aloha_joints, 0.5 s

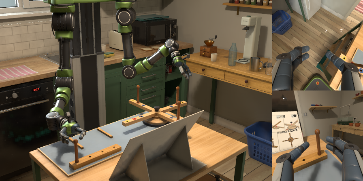R joints 33 9 73 95 -58 -10, 677 -452 120, 96 -28 0, -28 -96 0, 44, tips 0 -31 145, 12 30 147, -12 30 147. L joints 45 -2 132 44 -97 90, 448 462 202, 45 35 -82, 62 -79 0, 43, tips 0 31 146, 12 -30 146, -12 -30 147. Torso joints 677. Base. Camera 1964 -978 847, -78 53 -34, 56 83 0
[0.778, -0.032, 2.307, 0.769, -1.701, 1.567, 0.34, 0.000, 0.031, 0.146, 0.012, -0.030, 0.146, -0.012, -0.030, 0.147, 0.581, 0.164, 1.267, 1.667, -1.006, -0.174, 0.35, 0.000, -0.031, 0.145, 0.012, 0.030, 0.147, -0.012, 0.030, 0.147, 0.677, 0.000, 0.000, 0.000]

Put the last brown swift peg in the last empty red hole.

[0.779, -0.033, 2.307, 0.769, -1.701, 1.567, 0.35, 0.000, 0.031, 0.146, 0.012, -0.030, 0.146, -0.012, -0.030, 0.147, 0.570, 0.221, 1.168, 1.700, -0.989, -0.222, 0.35, 0.000, -0.031, 0.145, 0.012, 0.030, 0.147, -0.012, 0.030, 0.147, 0.677, 0.000, 0.000, 0.000]
